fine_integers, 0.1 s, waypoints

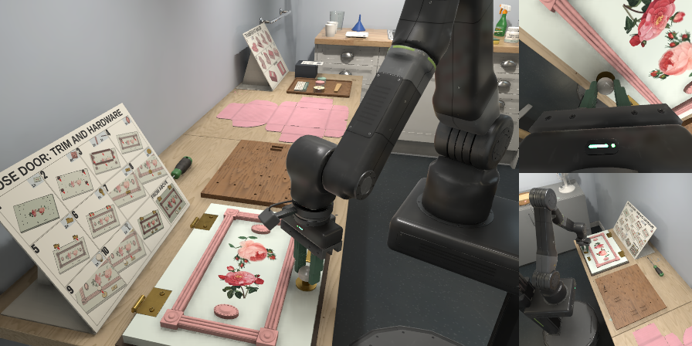R 234 394 39, 0 0 -100, 94 -35 0, 29. Base. Camera -24 922 545, 51 -73 -46, -82 -57 0
23426,39396,3862,-25766,-17929,-69,2948,0,0,0

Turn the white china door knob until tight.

23426,39396,3865,-27802,-14601,-65,0,22,-10,-3
